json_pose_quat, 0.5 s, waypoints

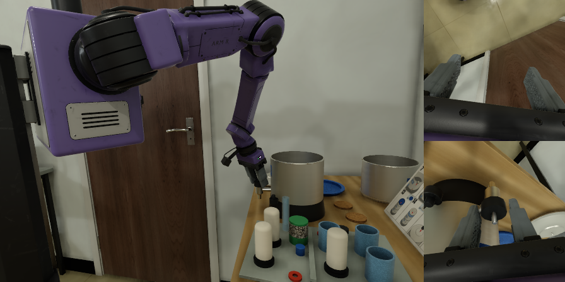R 558 -110 101, 35 -5 -93, 13 99 0, 43. L 325 385 313, 0 0 -100, 0 100 0, 94. Base. Camera -81 -647 398, 62 77 -17, 77 -64 -6
{"right": {"position": [0.558, -0.110, 0.101], "rotation": [0.182, 0.064, 0.981, -0.014], "gripper": 0.043}, "left": {"position": [0.325, 0.385, 0.313], "rotation": [0.001, -0.001, -1.000, 0.001], "gripper": 0.094}, "base": [0.000, 0.000, 0.000]}

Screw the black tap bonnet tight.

{"right": {"position": [0.557, -0.111, 0.100], "rotation": [0.182, -0.001, 0.983, -0.001], "gripper": 0.032}}
